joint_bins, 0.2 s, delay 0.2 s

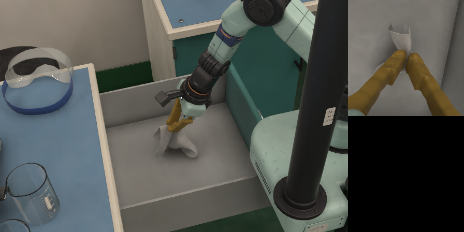R joints -45 42 115 102 9 -143, 294 289 107, 18 41 -89, 98 -7 17, 2. Torso joints 580. Camera -449 408 889, 70 -11 -71, -23 -97 -7

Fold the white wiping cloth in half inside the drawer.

128 128 128 128 128 128 14 128
